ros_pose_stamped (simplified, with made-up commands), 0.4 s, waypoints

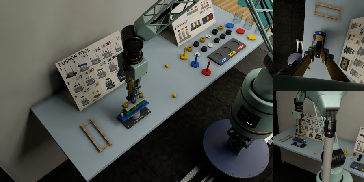R 653 -420 193, 0 0 -100, 0 -100 0, 23. Base. Camera 1187 209 1197, -42 -48 -77, -75 66 0
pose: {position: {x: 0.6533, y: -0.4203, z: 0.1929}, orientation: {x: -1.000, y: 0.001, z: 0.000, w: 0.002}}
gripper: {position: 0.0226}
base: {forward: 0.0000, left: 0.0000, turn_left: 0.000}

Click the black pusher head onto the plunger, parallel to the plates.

pose: {position: {x: 0.6540, y: -0.4210, z: 0.1899}, orientation: {x: -1.000, y: 0.001, z: -0.001, w: 0.001}}
gripper: {position: 0.0004}
base: {forward: 0.0001, left: 0.0000, turn_left: 0.000}
